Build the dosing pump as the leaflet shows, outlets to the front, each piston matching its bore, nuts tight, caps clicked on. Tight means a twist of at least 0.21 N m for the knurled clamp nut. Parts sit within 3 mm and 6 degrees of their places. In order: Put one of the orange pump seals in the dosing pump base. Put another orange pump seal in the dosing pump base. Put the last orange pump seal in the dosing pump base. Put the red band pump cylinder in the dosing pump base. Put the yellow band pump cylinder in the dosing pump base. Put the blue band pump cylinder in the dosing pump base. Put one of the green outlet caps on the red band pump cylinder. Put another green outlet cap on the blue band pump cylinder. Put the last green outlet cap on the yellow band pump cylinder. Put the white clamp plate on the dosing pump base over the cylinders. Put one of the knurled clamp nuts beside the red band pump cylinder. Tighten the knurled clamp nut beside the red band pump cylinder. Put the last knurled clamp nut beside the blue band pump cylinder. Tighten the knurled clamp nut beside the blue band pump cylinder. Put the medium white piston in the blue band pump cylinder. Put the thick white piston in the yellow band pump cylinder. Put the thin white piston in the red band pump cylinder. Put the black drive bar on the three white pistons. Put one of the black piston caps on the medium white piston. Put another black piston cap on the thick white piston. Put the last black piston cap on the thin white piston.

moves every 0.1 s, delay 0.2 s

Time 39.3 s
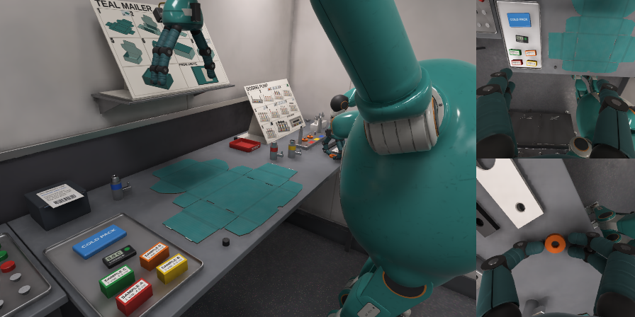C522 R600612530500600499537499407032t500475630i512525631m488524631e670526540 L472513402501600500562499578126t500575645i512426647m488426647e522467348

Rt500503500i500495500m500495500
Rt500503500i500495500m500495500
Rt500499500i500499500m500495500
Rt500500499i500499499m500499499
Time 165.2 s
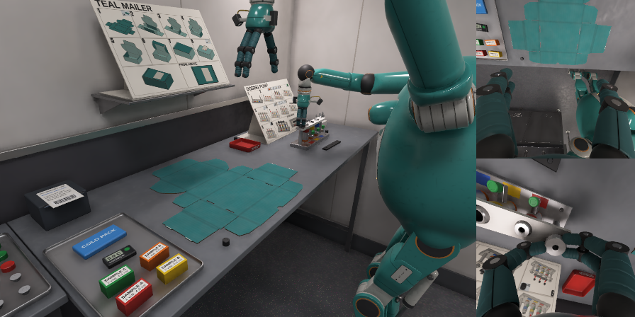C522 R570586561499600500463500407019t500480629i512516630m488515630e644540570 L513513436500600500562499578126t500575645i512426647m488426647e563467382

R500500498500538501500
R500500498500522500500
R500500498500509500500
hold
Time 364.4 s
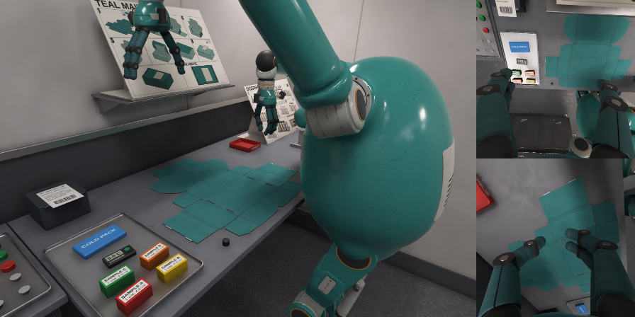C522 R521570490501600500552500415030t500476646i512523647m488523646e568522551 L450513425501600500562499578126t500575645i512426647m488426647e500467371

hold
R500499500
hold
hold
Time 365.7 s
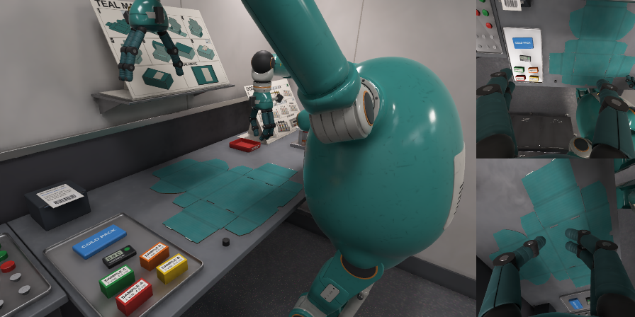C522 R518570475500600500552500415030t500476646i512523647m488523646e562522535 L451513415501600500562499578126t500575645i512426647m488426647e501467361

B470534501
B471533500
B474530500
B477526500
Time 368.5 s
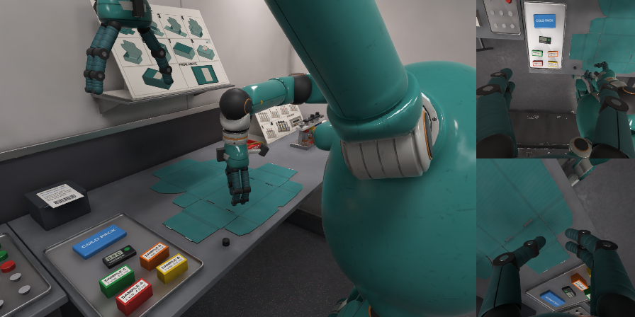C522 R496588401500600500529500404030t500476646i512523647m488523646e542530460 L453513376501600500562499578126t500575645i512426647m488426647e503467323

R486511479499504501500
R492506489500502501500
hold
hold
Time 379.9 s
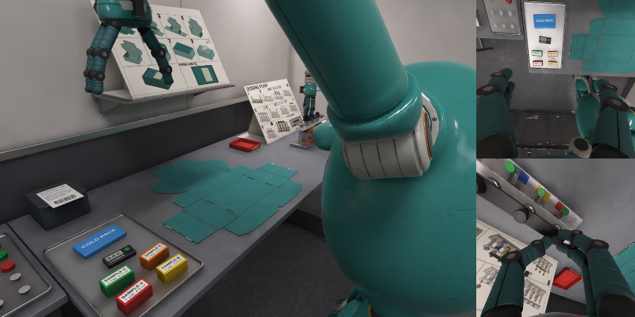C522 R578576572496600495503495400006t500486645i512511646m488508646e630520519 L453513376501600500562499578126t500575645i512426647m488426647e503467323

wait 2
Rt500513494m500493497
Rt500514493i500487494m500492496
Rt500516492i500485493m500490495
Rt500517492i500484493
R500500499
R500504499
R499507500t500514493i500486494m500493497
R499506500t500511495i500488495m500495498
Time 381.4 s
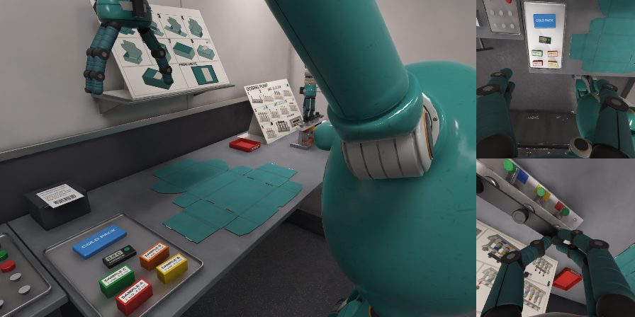C522 R578577572495600495503495400007t500486645i512512646m488508646e630520519 L453513376501600500562499578126t500575645i512426647m488426647e503467323

R500493500t500496500i500504500m500504500
R500486500t500493500i500507500m500512500
R500483500t500495500
R501486500t500498500i500504500m500508500
R501492500
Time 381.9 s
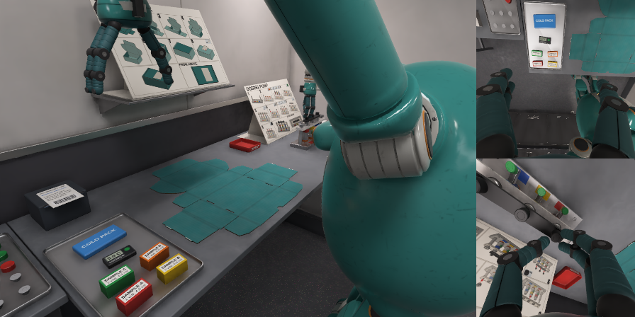C522 R578574572496600495503495400017t500481645i512517646m488513646e630519519 L453513376501600500562499578126t500575645i512426647m488426647e503467323

hold
hold
hold
hold
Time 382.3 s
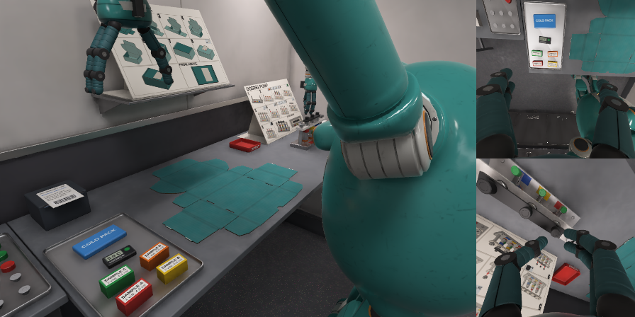C522 R578570572496600495503495400025t500479645i512521646m488521646e630518519 L453513376501600500562499578126t500575645i512426647m488426647e503467323

R494499487
R489498473501500499500
R486497463502500499500
R484497457502500499500
R483498455501500499500
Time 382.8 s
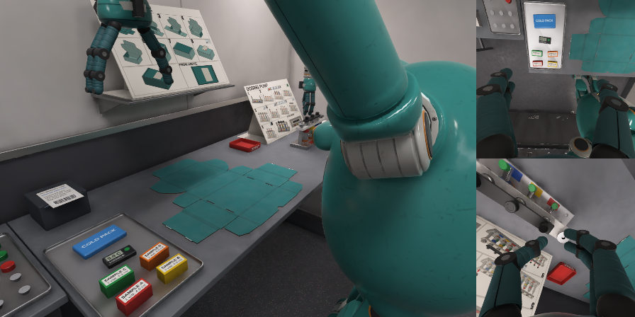C522 R575570565496600496503496400025t500479645i512521646m488521646e633517519 L453513376501600500562499578126t500575645i512426647m488426647e503467323

R482497455501500499500t500494500i500505500m500505500
R482497455501500499500t500486500i500513500m500513500
R483497457501500499500t500483500i500516500m500516500
R486498464501500499500i500513500
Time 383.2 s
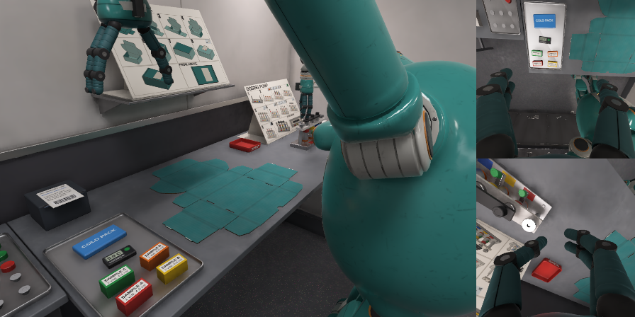C522 R568569547498600499503499400027t500478645i512521646m488522646e638515517 L453513376501600500562499578126t500575645i512426647m488426647e503467323

R490498474500500499500m500507500
R494499486
hold
R500500500
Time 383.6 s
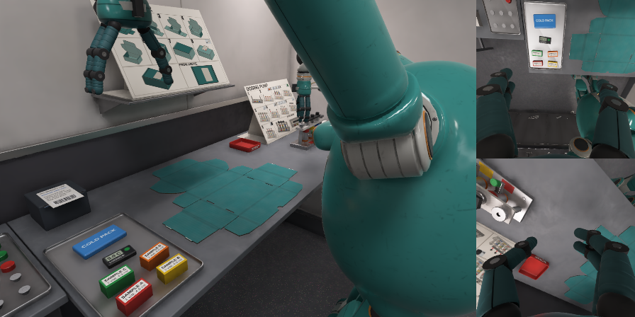C522 R562567531500600500503500400058t500462645i512537647m488537646e636514518 L453513376501600500562499578126t500575645i512426647m488426647e503467323

hold
hold
hold
hold
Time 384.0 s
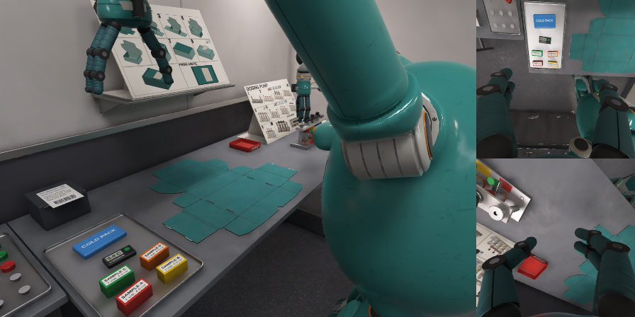C522 R562567531500600500503500400059t500461645i512537647m488537646e636514518 L453513376501600500562499578126t500575645i512426647m488426647e503467323

hold
hold
hold
hold
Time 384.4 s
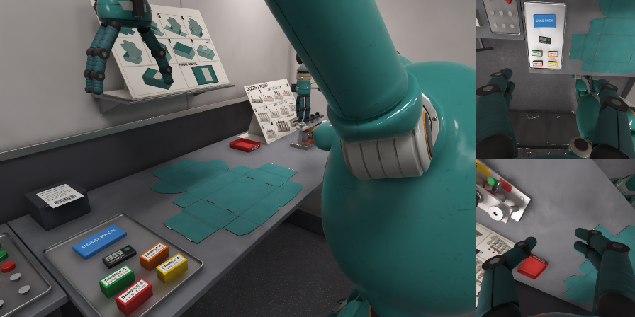C522 R562567531500600500503500400059t500461645i512537647m488537646e636514518 L453513376501600500562499578126t500575645i512426647m488426647e503467323

hold
hold
hold
hold
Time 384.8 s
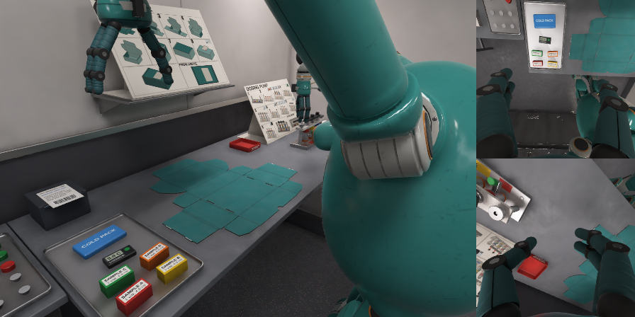C522 R562567531500600500503500400059t500461645i512537647m488537646e636514518 L453513376501600500562499578126t500575645i512426647m488426647e503467323

done
